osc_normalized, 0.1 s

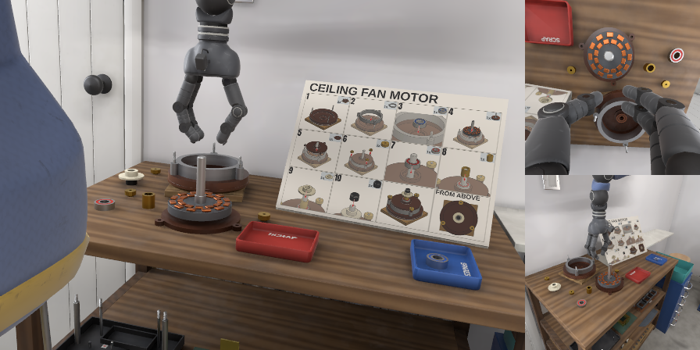R 738 -51 160, -1 0 -100, -5 100 0, 32, tips 0 -28 177, 15 26 178, -15 27 179. Base. Camera -189 -428 350, 93 26 -26, 29 -96 7

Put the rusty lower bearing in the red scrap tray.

[0.131, 0.049, -0.042, 0.000, 0.000, 0.000, 0.58, 0.000, 0.000, 0.000, 0.000, 0.000, 0.000, 0.000, 0.000, 0.000, 0.000, 0.000, 0.000]
